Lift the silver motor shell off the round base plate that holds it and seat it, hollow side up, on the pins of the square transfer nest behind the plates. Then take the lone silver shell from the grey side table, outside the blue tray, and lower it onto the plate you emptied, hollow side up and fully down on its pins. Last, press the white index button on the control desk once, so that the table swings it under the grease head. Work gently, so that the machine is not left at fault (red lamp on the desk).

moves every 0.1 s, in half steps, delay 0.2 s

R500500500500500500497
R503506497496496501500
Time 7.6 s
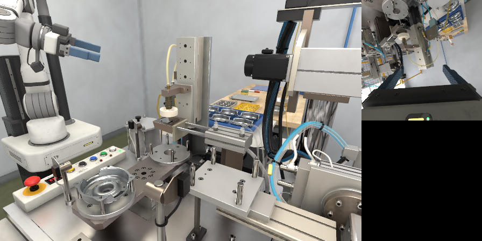C520 R441506415590529533470484594110e349460475

R504514493487490501492
R508524485476482503500
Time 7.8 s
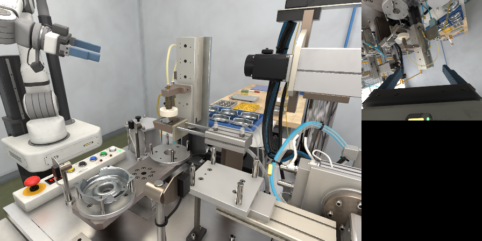C520 R441506415589530534469485594107e350460474

R511534479466476504493
R512540478462472506500
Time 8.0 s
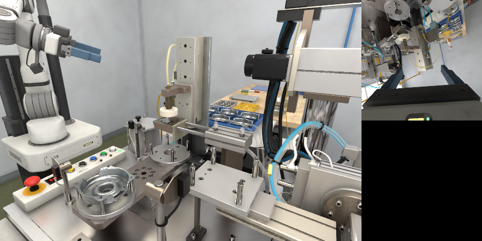C520 R442508414587534537464492593101e351460471

R514542476460472507494
R512542475459470506500
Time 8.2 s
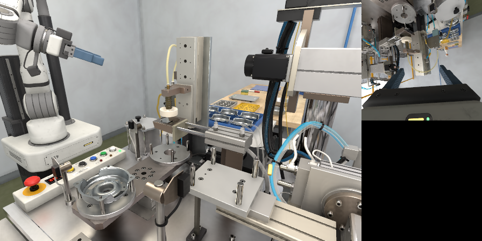C520 R443513411582541540454504589094e354460466

R512542475459470506494
R512542472459472506500
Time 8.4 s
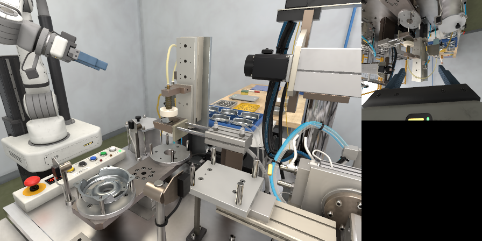C520 R445517409576549542445516582087e357460461

R514540474460472507494
R512540472460470507500
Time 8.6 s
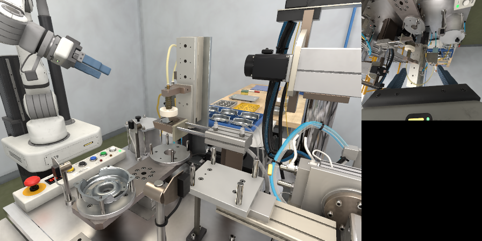C520 R446522406571557542436527572081e359461458

R512542472459470506493
R512542472459472506500
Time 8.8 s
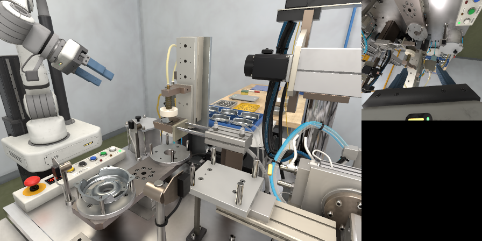C520 R448526403565565540428535560075e362461454

R512540472459472506494
R512540469460472507500
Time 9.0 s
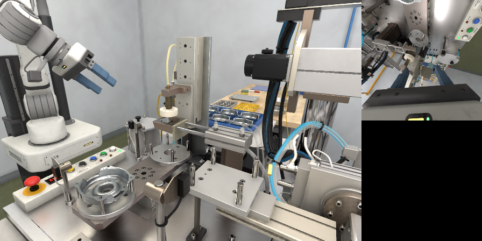C520 R449531400559572536422542546068e364462452

R514540468459472506494
R512540469459470506500
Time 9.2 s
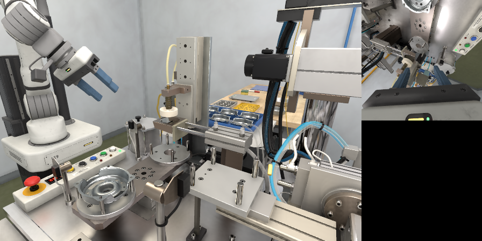C520 R450535397554578531416545531062e366463450

R512538469459470506493
R514540468459472506500
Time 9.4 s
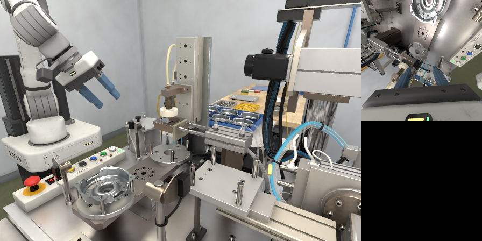C520 R452539393549583524413547514056e368463449

R514540468459472506494
R512538469460472507500
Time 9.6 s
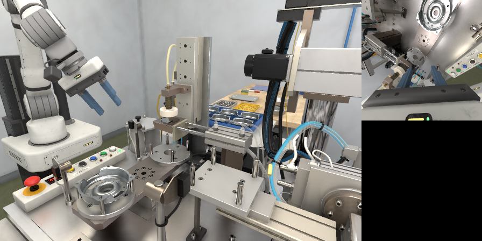C520 R454544390545588517411546498049e370464448

R514536468460472507494
R515536467459470506500
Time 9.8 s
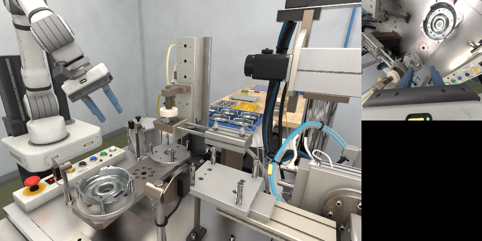C520 R455548386542591508411543482043e372464447

R515536467459470506488
R514536468459472506500
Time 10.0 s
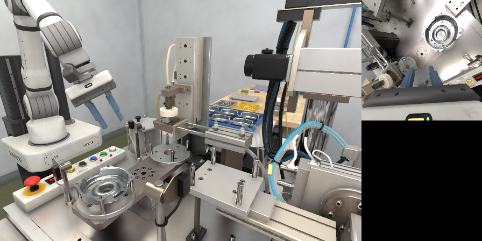C520 R457552383539592499413537466037e374465446

R515536467459472506496
R517538468460472504500
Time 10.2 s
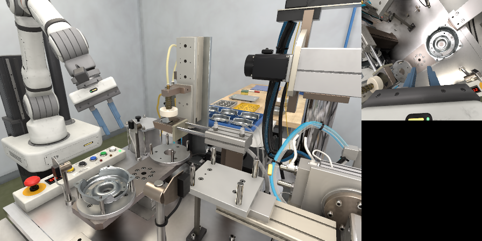C520 R458556379538592489417528452025e376465446

R517544468462472506500
R514550471466476504500
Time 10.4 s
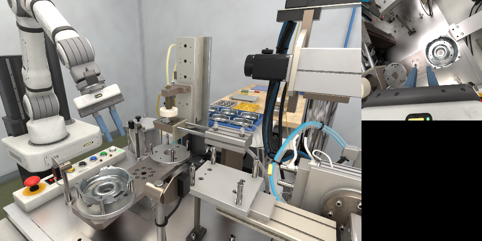C520 R460560376538590479423519440024e378466445

R514550474473480503500
R511542479480486502500
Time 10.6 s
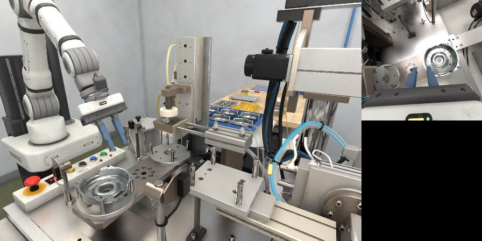C520 R462565372539588471428509431024e380467444

R508532488487492501500
R504518493493496501500
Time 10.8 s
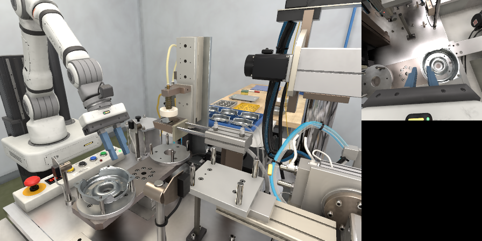C520 R463570370539586467432503426024e383469442

R500506497
hold
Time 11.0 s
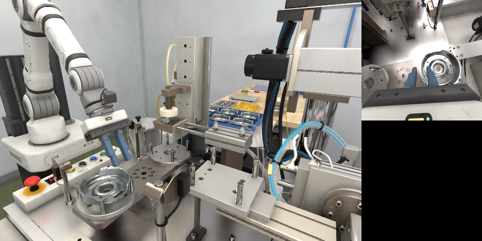C520 R464572369540585465434500425024e384470441

hold
R501500499
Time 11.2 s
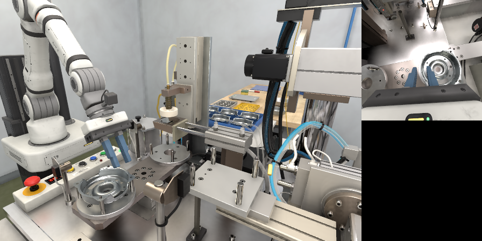C520 R464572369540585465434500425024e384470441

R504512496497500497500
R509524492496500496500
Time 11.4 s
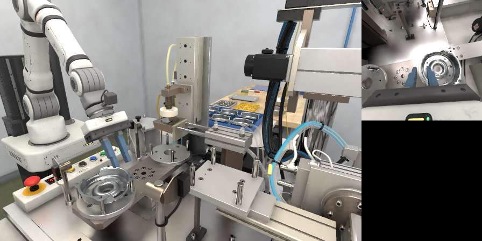C520 R464572369540585465434500425024e384470440

R507530493496500496500
R503530497
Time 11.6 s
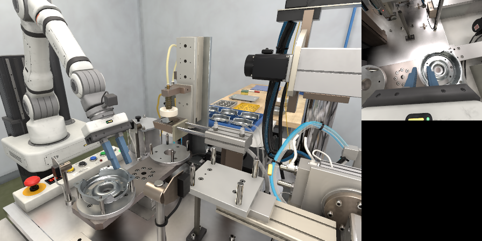C520 R465575368541584464434500425024e385470439

R500522500
R500514500
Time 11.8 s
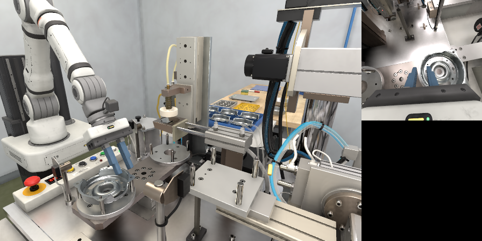C520 R465578368542583463434500425024e387471438

hold
hold
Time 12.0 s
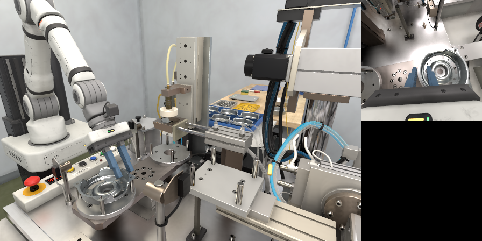C520 R465580368542583463434500425024e388472437

R500498500500500500476
R500500500
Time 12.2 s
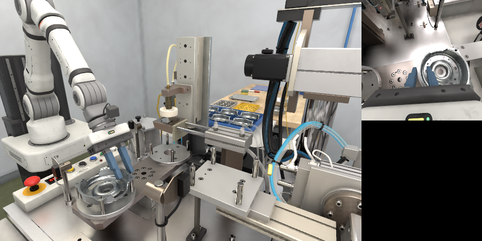C520 R465580368542583463434500425024e388472437

hold
hold
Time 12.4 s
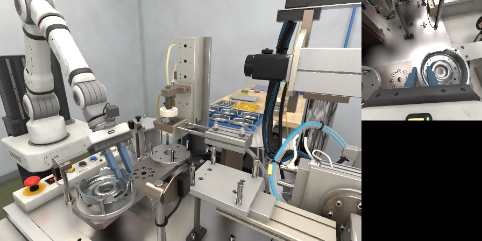C520 R465580368542583463434500425016e388472437

hold
hold
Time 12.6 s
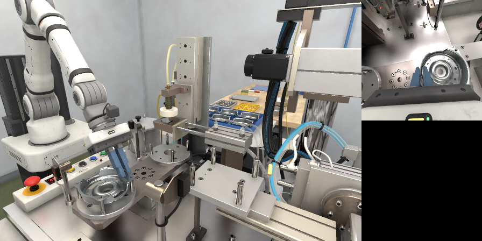C520 R465580368542583463434500425004e388472437

hold
hold
R500496500
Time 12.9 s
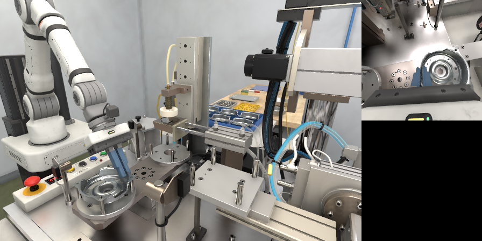C520 R465580368542583463434500425004e388472437

R500484500e500484500
R499468499e500468500
R497454500e499456501
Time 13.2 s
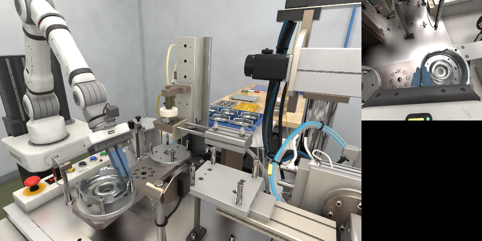C520 R465580368542583463434500425004e388471437

R497444500e494452505
R500444500e494452505
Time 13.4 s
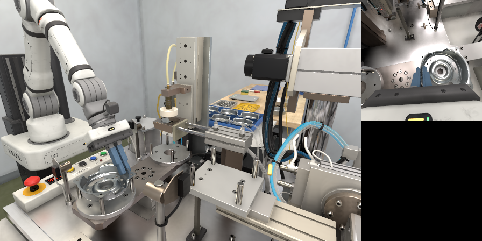C520 R465576368542583463434500425004e388467437

R500454500e499456501
R500458500e500458500
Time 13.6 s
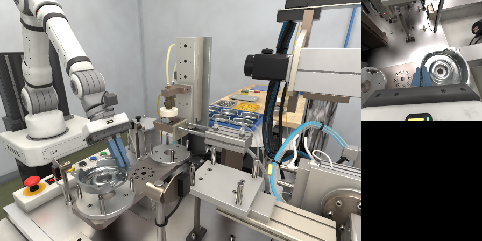C520 R465569368542583463434500425004e387461438

R499458499e499458501
R497456500e499458501
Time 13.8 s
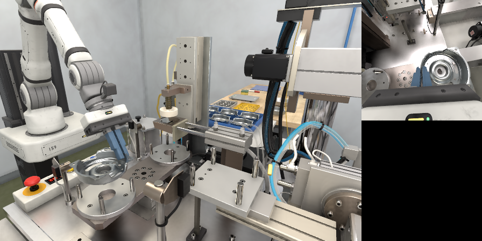C520 R465565368542583463434500425004e387457438

R499460501e500458500
R500462500e501458499
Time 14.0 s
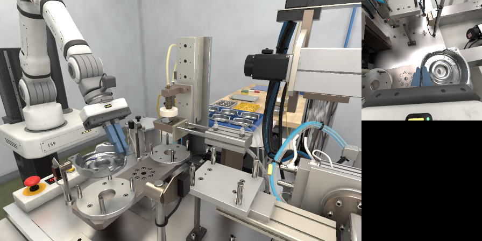C520 R465560368542583463434500425004e387453438

R500470500e506462495
R499482499e504478496
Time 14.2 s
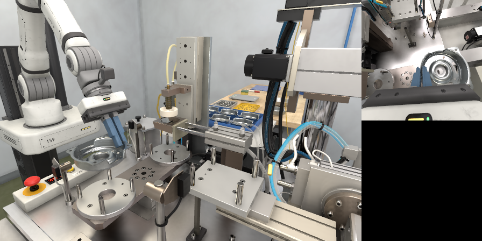C520 R465556368542583463434500425004e387448438

hold
hold
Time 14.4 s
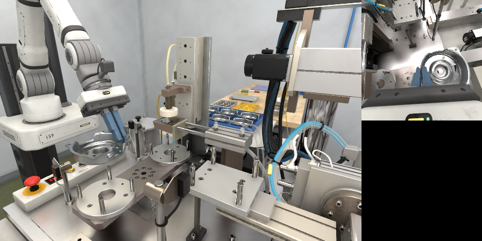C520 R465553368542583463434500425004e388445437

hold
hold
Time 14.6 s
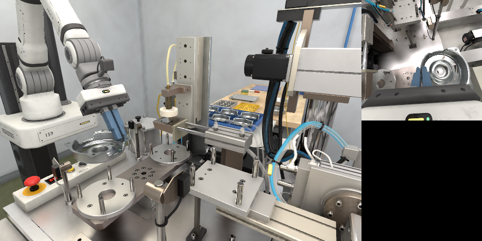C520 R465554368542583463434500425004e388445437

R523490495
R551480488
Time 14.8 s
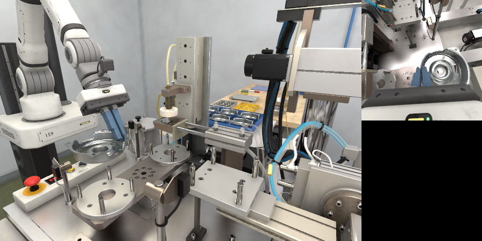C520 R465553368542583463434500425004e388445437

R577472480
R591466475
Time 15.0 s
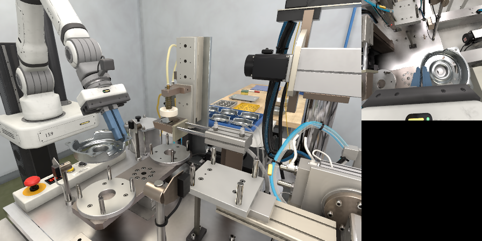C520 R469552367542583463434500425004e390447436

R599462474499502499500
R603464472
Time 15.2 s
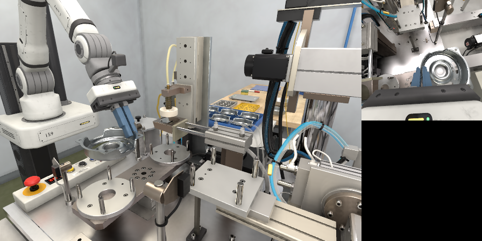C520 R477549365542583463434500425004e395450435

R604470471
R603476467
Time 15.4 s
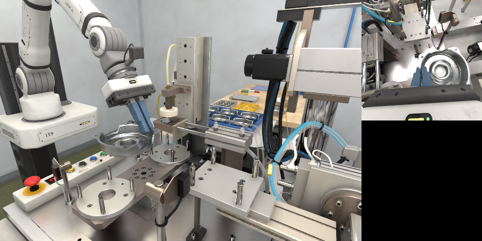C520 R488545362542583463433500426004e401454433

R602482462
R600488458
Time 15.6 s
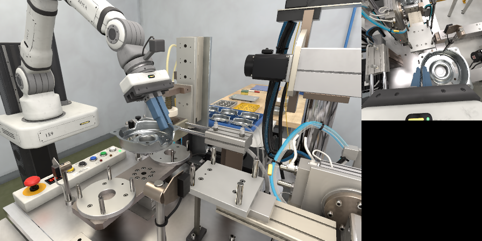C520 R499542359541583463433500426004e407460430

R596494457
R591500456
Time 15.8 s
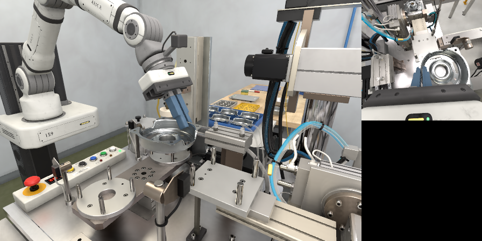C520 R510541354541583463433500426004e415468426

R576504462
R559508469
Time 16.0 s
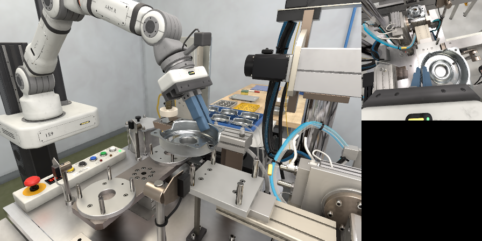C520 R520541350541583463433500426004e422479422

R539510480
R522510488
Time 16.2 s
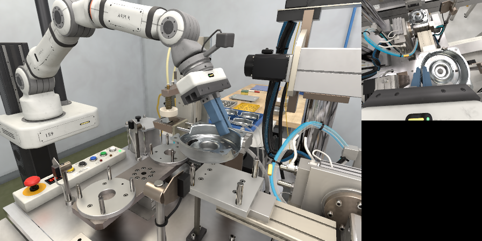C520 R528542346541583463433500426004e427491419

R510508493
R503504497
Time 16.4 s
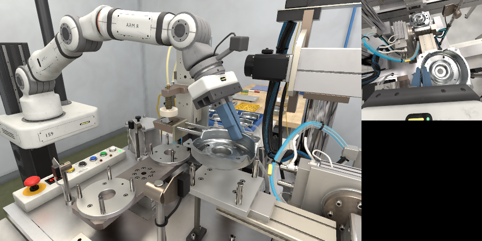C520 R531543344542583463433500426004e430497417

R499502501
hold
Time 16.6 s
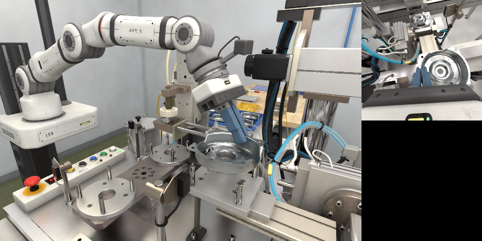C520 R532544344542583463433500426004e430499417

hold
hold
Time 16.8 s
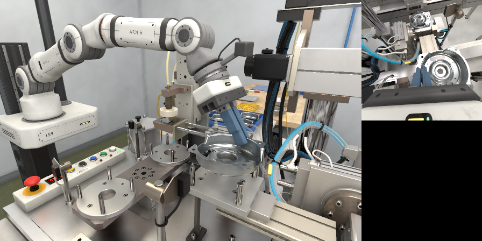C520 R532545344542583463433500426004e430498417

hold
hold
hold
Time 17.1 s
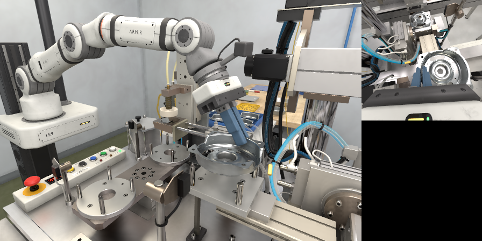C520 R532545344542583463433500426004e430498417

hold
R499496501
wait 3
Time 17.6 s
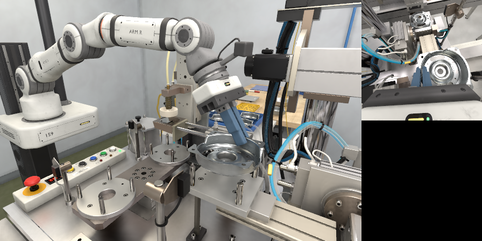C520 R532544344542583463433500426004e430498417

hold
R499498501499502501500
R499500501
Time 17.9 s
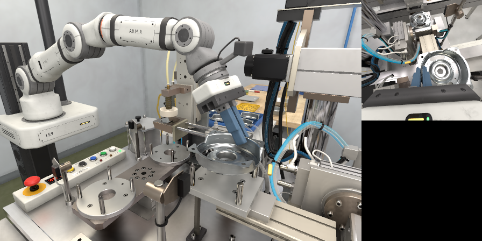C520 R532544344542583463433500426004e430498417

R499504501
R499508501
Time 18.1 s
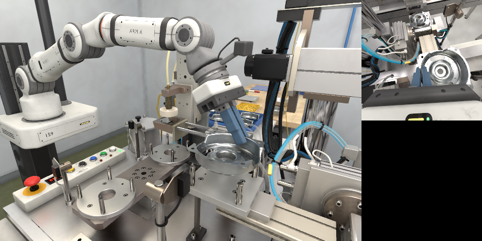C520 R532545344541583462432500426004e430498418

R499510501
R499510501
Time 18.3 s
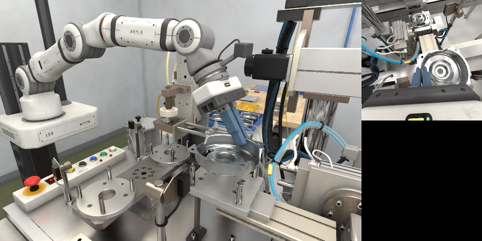C520 R532546344541583462432500426004e430498418

R499510501
R497508500
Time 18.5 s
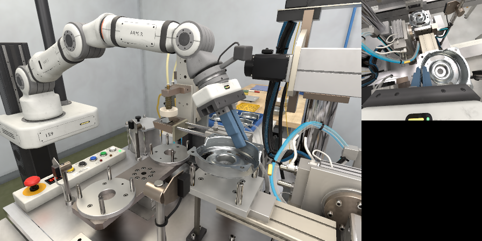C520 R532547344541583462432500426004e430498418

R499508501
R500510500
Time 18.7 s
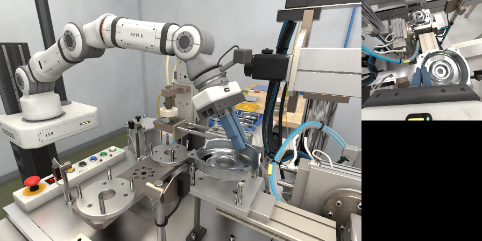C520 R532548344541583462432500426004e430497418

R500510500
R497510500
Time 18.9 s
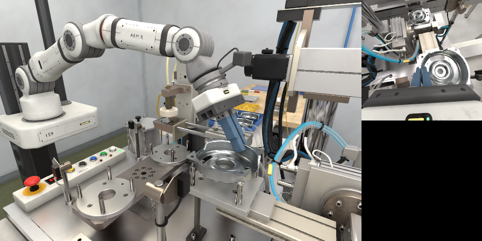C520 R532549344541583462432500426004e430498418

R497510500
R499508501
